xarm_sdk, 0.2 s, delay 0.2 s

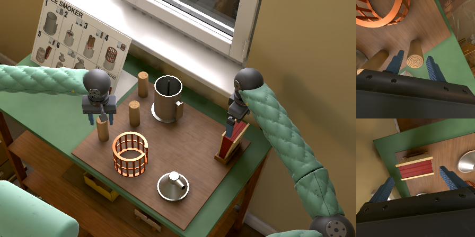R 776 -343 983, 0 0 -100, -96 27 0, 109. L 662 110 903, 0 0 -100, -38 93 0, 55. Camera -221 -411 2320, 57 16 -81, 33 -94 5
right.set_servo_cartesian([775.9, -343.4, 983.5, 179.8, 0.2, -105.8])
right.set_gripper_position(842)
left.set_servo_cartesian([661.8, 110.2, 903.4, 179.8, 0.0, -157.8])
left.set_gripper_position(424)

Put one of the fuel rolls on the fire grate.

right.set_servo_cartesian([776.0, -343.5, 983.4, 179.8, 0.2, -105.8])
left.set_servo_cartesian([662.5, 110.4, 903.0, 180.2, 0.0, -157.8])
left.set_gripper_position(393)
